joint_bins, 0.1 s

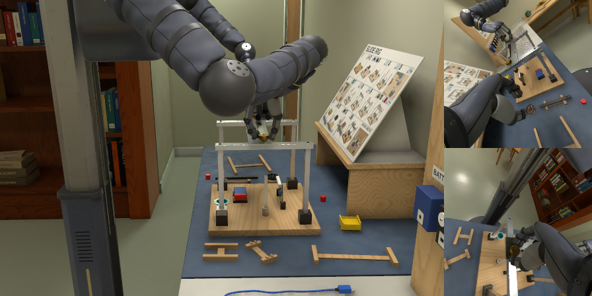R joints 43 35 -58 104 92 -99 -89, 363 -116 1077, 0 0 -100, -87 50 0, 26, tips 15 26 125, 24 67 126, 7 67 125, -10 40 66, -21 39 59. L joints 81 77 -122 112 132 -31 -88, 358 262 1042, 2 -14 -99, -14 98 -14, 33, tips 15 -23 124, 23 -70 125, 6 -71 125, -10 -40 66, -22 -39 59. Torso joints 935. Base. Camera 251 -1112 1362, 1 95 -30, 100 -2 -2

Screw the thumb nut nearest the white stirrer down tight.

128 128 128 128 128 128 128 45 128 130 128 128 126 128 128 126 128 128 128 128 128 128 128 128 128 128 128 128 128 128 87 128 128 128 128 128 128 128 128 128 128 128 128 128 128 128 128 128 128 128
